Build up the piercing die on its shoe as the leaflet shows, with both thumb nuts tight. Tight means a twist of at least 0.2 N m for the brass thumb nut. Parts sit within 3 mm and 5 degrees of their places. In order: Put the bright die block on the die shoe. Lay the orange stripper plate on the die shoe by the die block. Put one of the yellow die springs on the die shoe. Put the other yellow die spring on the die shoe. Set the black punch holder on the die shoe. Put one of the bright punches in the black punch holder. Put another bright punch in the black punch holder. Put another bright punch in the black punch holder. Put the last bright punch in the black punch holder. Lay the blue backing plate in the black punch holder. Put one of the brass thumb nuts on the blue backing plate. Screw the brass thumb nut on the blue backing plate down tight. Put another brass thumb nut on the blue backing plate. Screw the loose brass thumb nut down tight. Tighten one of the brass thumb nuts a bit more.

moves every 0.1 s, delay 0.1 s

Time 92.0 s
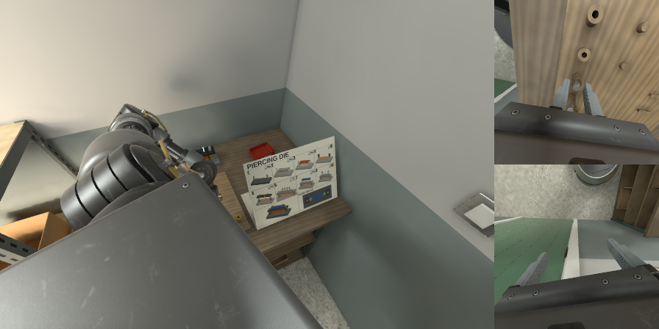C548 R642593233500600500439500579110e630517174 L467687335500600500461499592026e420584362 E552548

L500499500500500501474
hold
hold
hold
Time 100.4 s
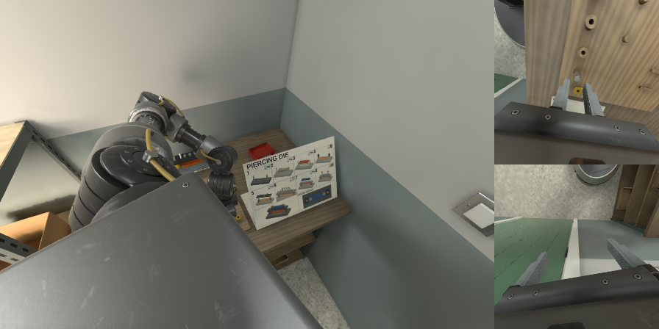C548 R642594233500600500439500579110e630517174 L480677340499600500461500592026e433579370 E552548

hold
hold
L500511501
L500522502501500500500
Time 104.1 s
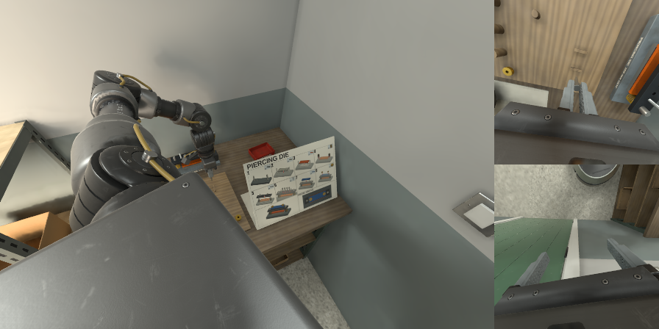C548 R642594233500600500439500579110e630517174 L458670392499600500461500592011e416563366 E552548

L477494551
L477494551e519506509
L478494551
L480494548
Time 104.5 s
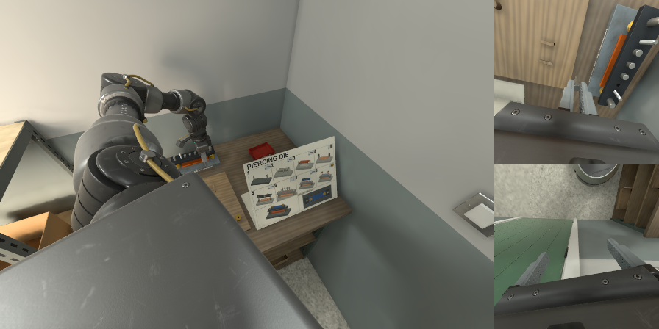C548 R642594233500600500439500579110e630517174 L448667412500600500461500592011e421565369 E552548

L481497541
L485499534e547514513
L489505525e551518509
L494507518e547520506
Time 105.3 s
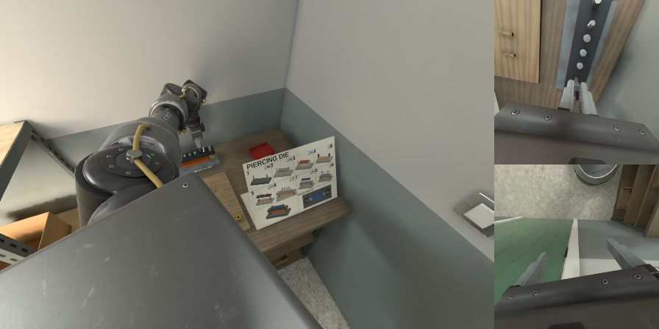C548 R642594233500600500439500579110e630517174 L439667434499600501462499592011e449576375 E552548

L499503500501500501500
L500506500
L500510500
L500513500
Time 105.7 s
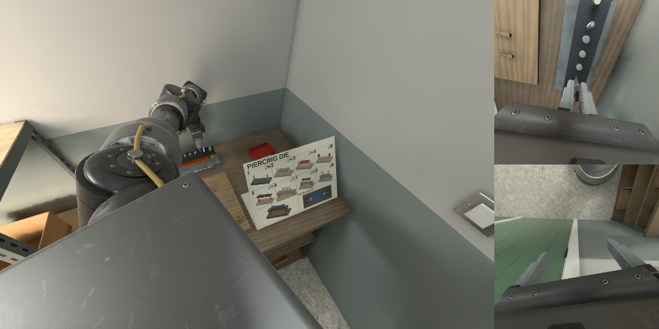C548 R642593233500600500439500579110e630517174 L439669434499600502462498592011e449576375 E552548

L500518500
L499521500
L499520499
L499514499
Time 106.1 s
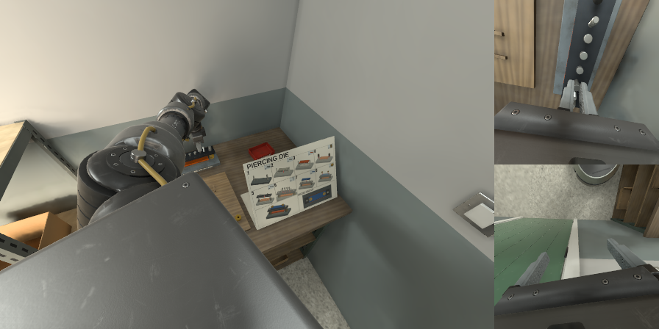C548 R642593233500600500439500579110e630517174 L439675434499600502462498592011e453583373 E552548

L500507499
hold
hold
hold
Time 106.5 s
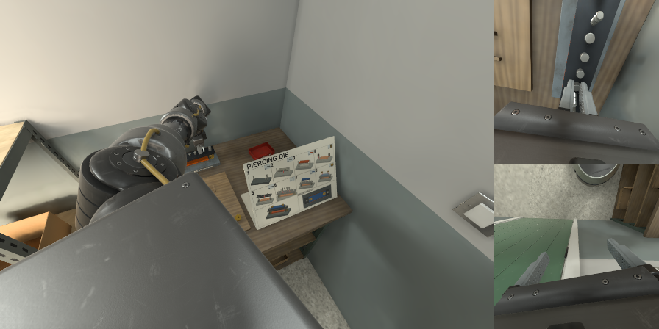C548 R642594233500600500439500579110e630517174 L439679435499600502462497592011e454586372 E552548

L499502499500500500515
L499502499500500500514
hold
hold
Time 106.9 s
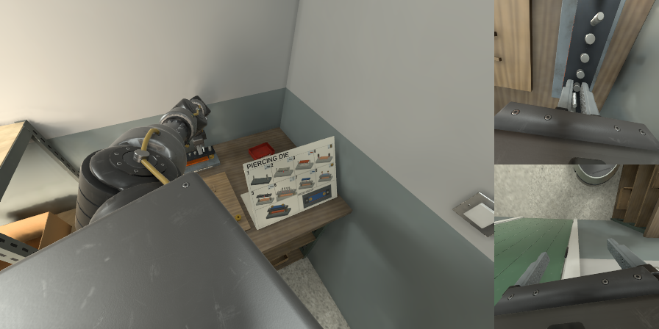C548 R642594233500600500439500579110e630517174 L439679434499600502462497592022e454586372 E552548

L500498500
L500487499e487479506
L498476497500501500500e471463508
L491477487500508500500e449458503
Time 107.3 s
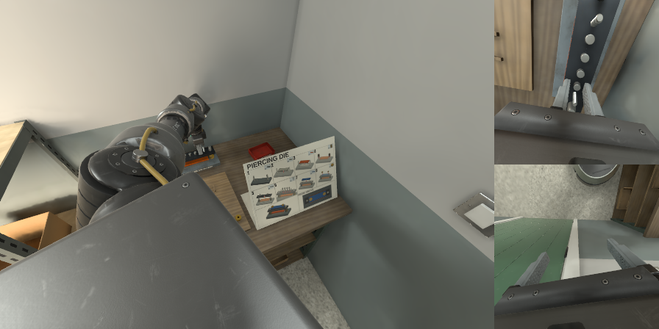C548 R642594233500600500439500579110e630518174 L439676434498600502462497592025e452584373 E552548

L485487476499515500505e442464495
L481496470499519500500e445472488
L481502467499520500507
L482504468500520500500
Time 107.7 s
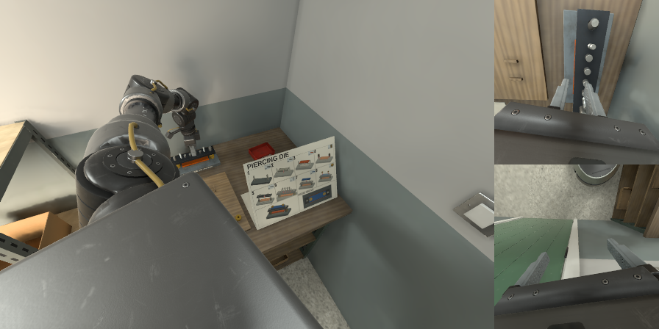C548 R642593233500600500439500579110e631517174 L433672425498600502482498598032e431569372 E552548

L482505468500521500503
L481505468499521500500
L481505468499520499503
L481505468499520499500
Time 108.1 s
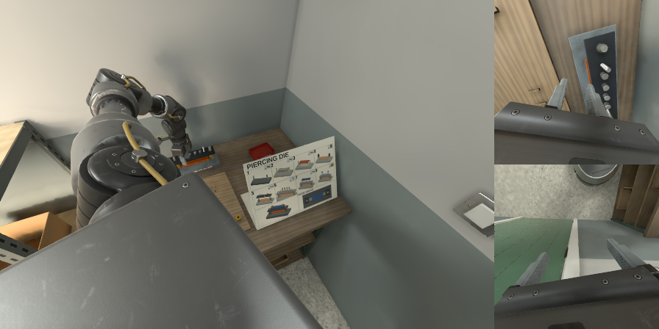C548 R642594233500600500439500579110e630517174 L425674412498600502511498599038e416562366 E552548

L480505468499520500500
L480505469499520500500
L481505469500520499505
L482505469500520499500
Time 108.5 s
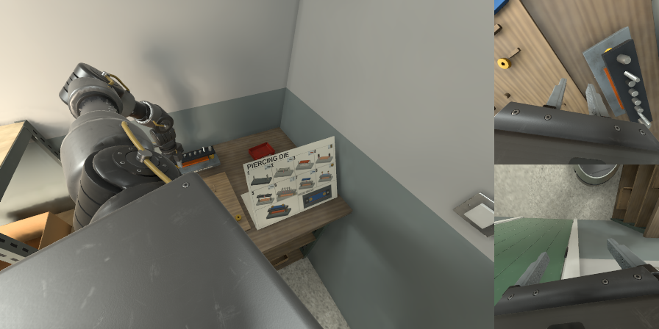C548 R642594233500600500439500579110e630517174 L417676400499600501538499592043e408558361 E552548

L481504468500520500500
L481504469500520500500
L480505468500520500505
L480505469499520500500
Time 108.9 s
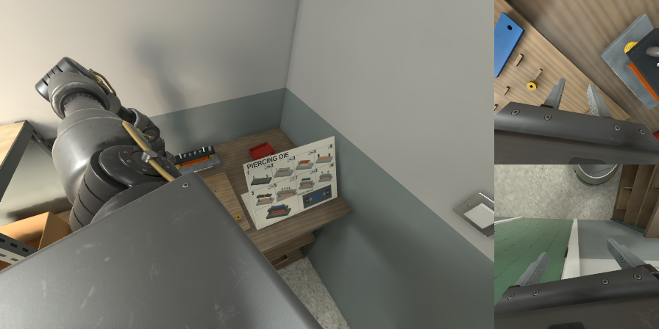C548 R642594233500600500439500579110e630517174 L408678386499600502566499575048e401552357 E552548

L481505469499520499500
L481505469500520499500
L481505469500520500505
L481504469500520500500
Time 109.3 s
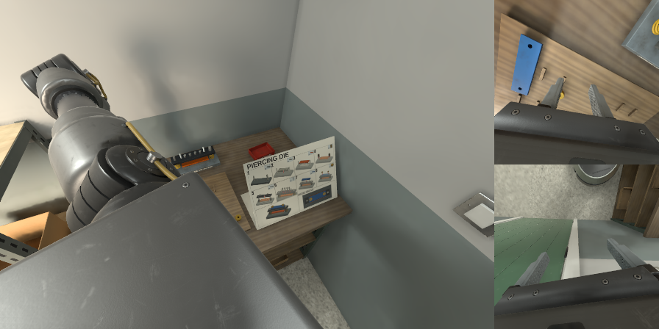C548 R642594233500600500439500579110e630517174 L401680374500600501583499556053e399550355 E552548

L482505470500519499500
L486509478500514499500
L492512486500509500500
L496510494
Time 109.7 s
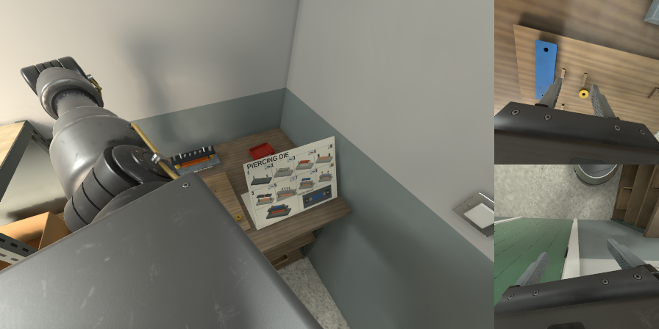C548 R642594233500600500439500579110e630517174 L395683364501600501593499535053e399550355 E552548

hold
hold
L501499500
hold
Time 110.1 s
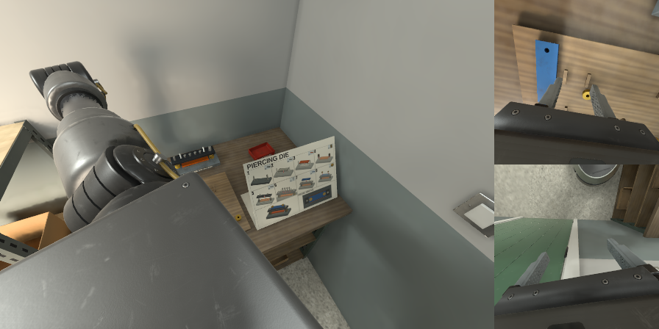C548 R642594233500600500439500579110e630517174 L394685363501600501594499534053e400553356 E552548

B496500497
B486500490
B477501483
B477500484
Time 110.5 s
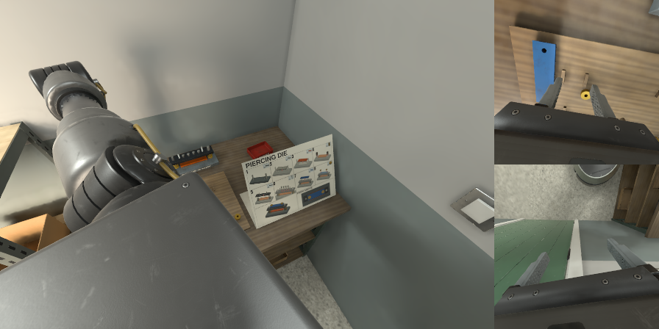C548 R642594232500600500439500579110e630517175 L393685363500600500594500534053e399552354 E552548

B487500496
B496500512
B500500526
L504502505 B501500534
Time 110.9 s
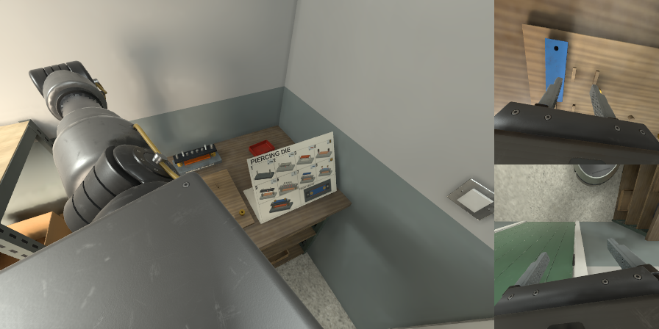C548 R642593233500600501439500579110e631518174 L394685364501600501594499534053e403553359 E552548

R501501504 L500501502 B501500532
B500500517
R496497494 L498499497
hold
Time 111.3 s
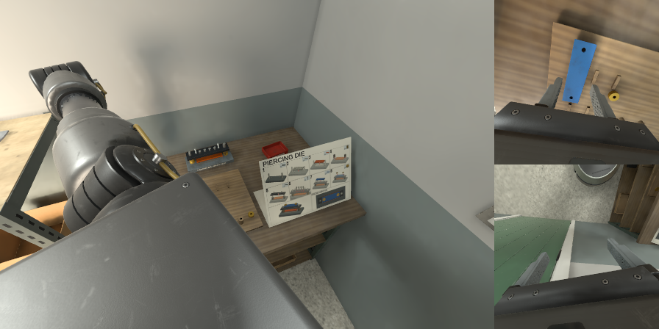C548 R642593233500600500439500579110e631517174 L394685363501600500594499534053e401553355 E552548

hold
hold
hold
hold
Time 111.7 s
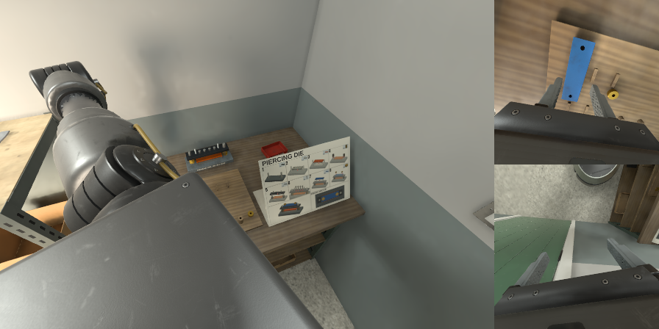C548 R642594233500600500439500579110e629517174 L394685363500600501594499534053e399553356 E552548

hold
hold
L500499499
hold
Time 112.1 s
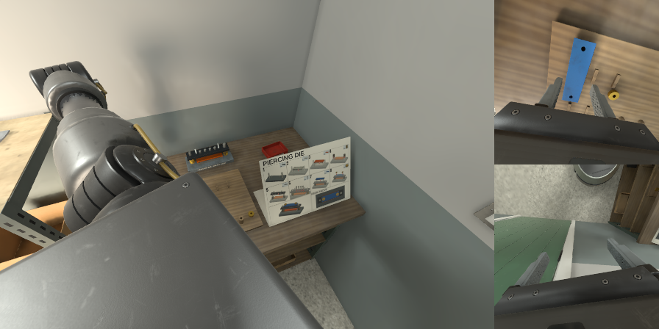C548 R642593233500600500439500579110e631517174 L394685364501600501594499534053e401553356 E552548

L500506501500500501504
L499518502502500501500
L499526502502500501500
L498527501
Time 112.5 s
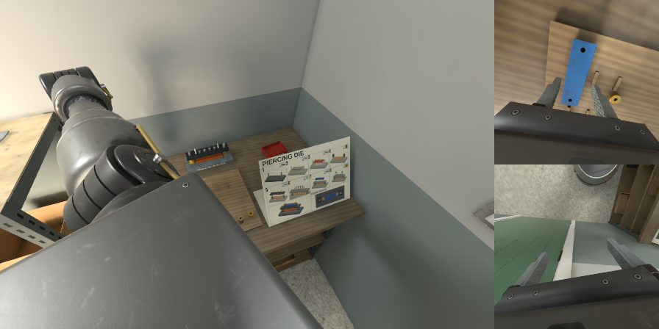C548 R642594233500600500439500579110e630517174 L394690364500600502594500534057e402556357 E552548

L499520501501500501500
L500510500
hold
L500503499500500501475
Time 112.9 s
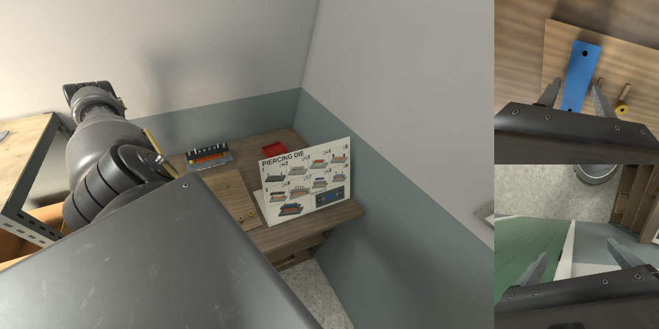C548 R642594233500600500439500579110e630517174 L393696364499600503594500534057e406564360 E552548

hold
L498503499
L498503500499501501500
L499501500
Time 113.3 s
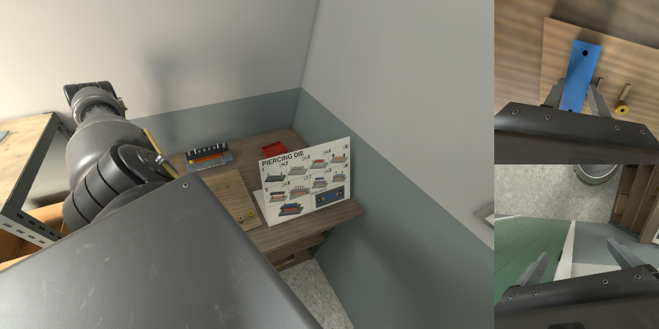C548 R642594233500600500439500579110e630517174 L393696364499600503594500534044e406564359 E552548

L499494500
L499484500
L500468501
Re500500499 L500455499e482455488
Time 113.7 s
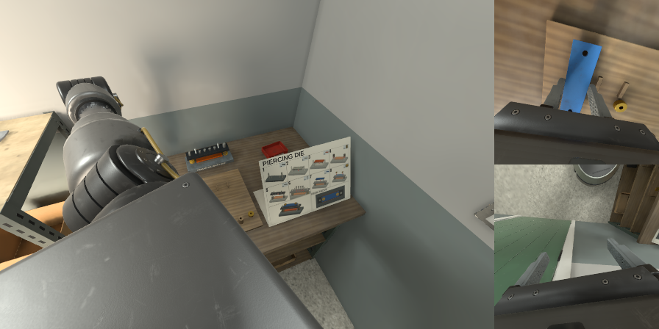C548 R642593233500600500439500579110e630517173 L394692364498600503594501533043e405561358 E552548

L501455499e485456487
L501465499
L502480500
hold
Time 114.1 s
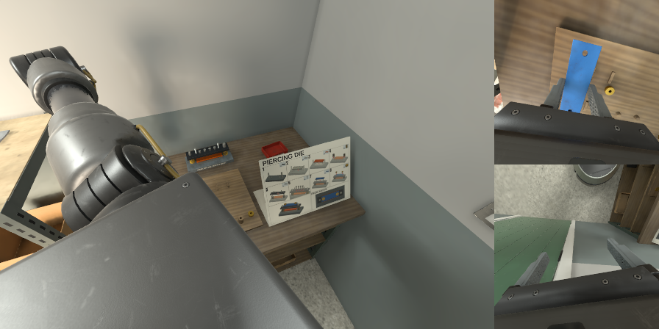C548 R642593233500600500439500579110e630517174 L393677364498600503594501533043e399545355 E552548

hold
hold
hold
hold
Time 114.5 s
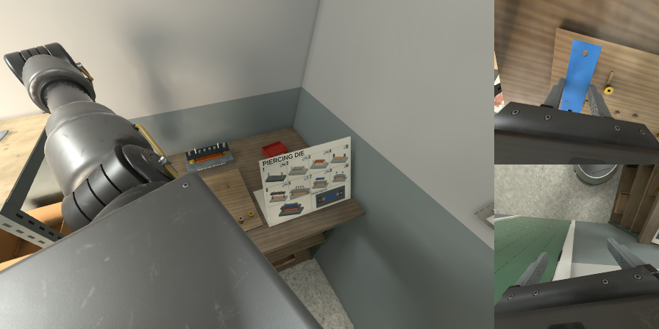C548 R642593233500600500439500579110e630517173 L394676364499600502594501533043e399544353 E552548

hold
L501498499
hold
hold
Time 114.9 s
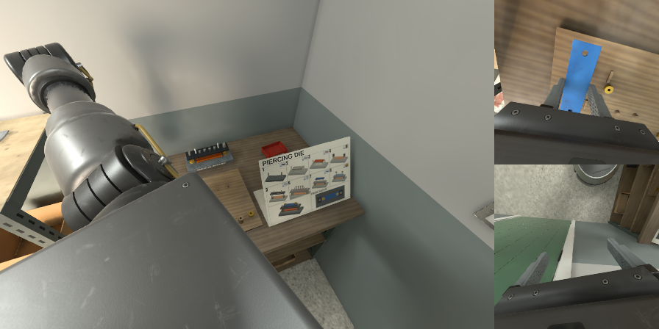C548 R642593233500600500439500579110e630517174 L394676364498600503594501533043e398544353 E552548

L500498499
hold
L500498499
B500500496
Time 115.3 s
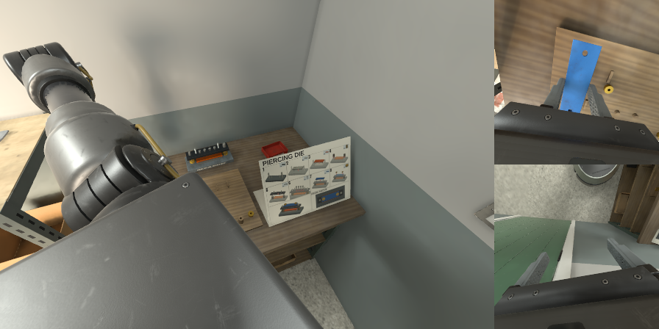C548 R642593233500600500439500579110e630517174 L394676364498600503594501533043e398543353 E552548

B500500482
R500500499 B500500465
L503498500 B500500454
R502501497 B500500458
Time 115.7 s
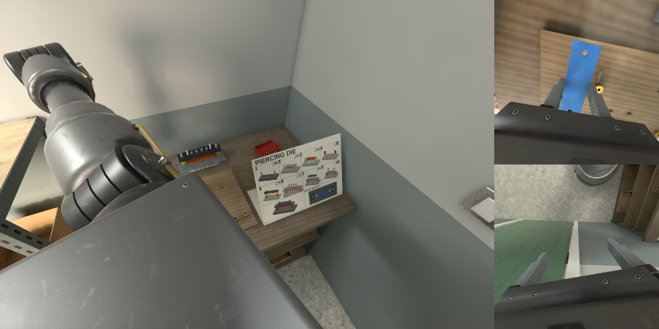C548 R642593232500600500439500579110e632517176 L394676363499600502594500533043e397543351 E552548

L502497499 B500500473
L498498499 B504500495
R498499502 B513500517
B521501531
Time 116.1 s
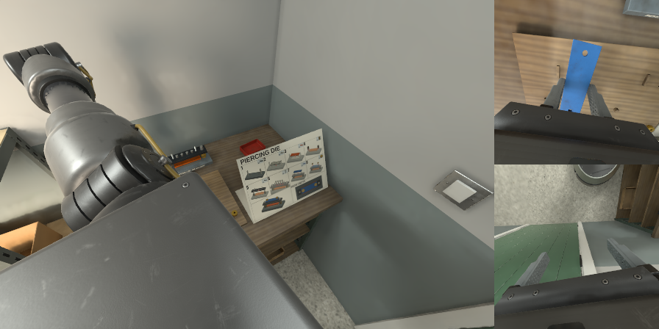C548 R642593233500600501439499579110e629517173 L394676364498600503594501533043e399544355 E552548

R502501506 L500501502 B523501531
B515500518
L503497499
R498499492 L500496496
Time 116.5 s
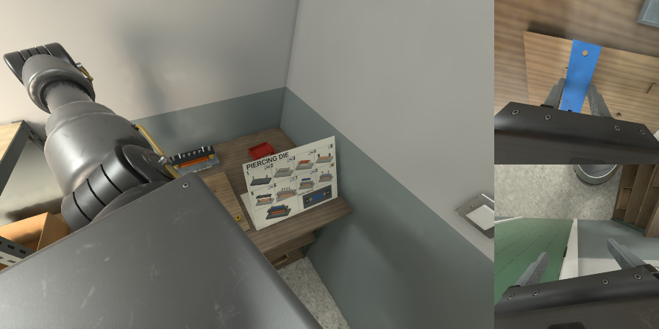C548 R642594232500600499439500579110e629517171 L393677362498600502594501533043e397543351 E552548

hold
hold
hold
hold
